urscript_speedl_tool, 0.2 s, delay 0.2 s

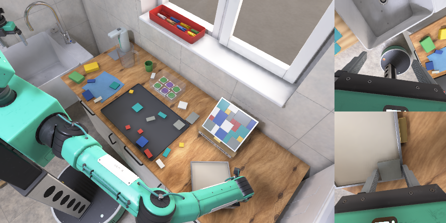R 279 1033 208, 0 100 0, 100 0 -2, 58. L -853 761 975, 0 100 0, 100 0 9, 110. Base. Camera 1065, 0 83 56, 100 0 0

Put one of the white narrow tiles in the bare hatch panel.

speedl(in_tool([0.012, -0.014, -0.058, 0.00, 0.00, 0.00]), a=5) # right
rq_move(121) # right
speedl(in_tool([-0.001, 0.002, -0.001, 0.00, 0.00, 0.00]), a=5) # left
rq_move(0) # left
set_base([0.000, 0.000, 0.00])
